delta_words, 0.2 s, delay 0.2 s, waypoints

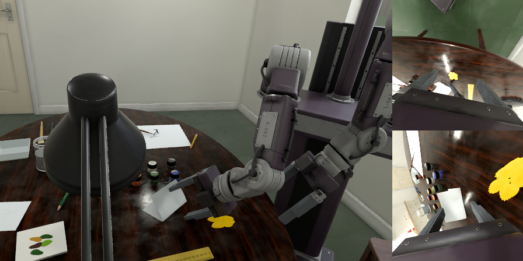R 9 496 595, -62 67 41, 55 75 -37, 75. L 255 457 576, -62 79 -2, 4 0 -100, 110. Camera 543, 4 43 90, 100 -9 0

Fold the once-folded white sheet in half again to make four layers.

R right 5 up 9 near 3 tipnear 10 cw 8 tipright 1 close 30 L right 0 tipaway 0
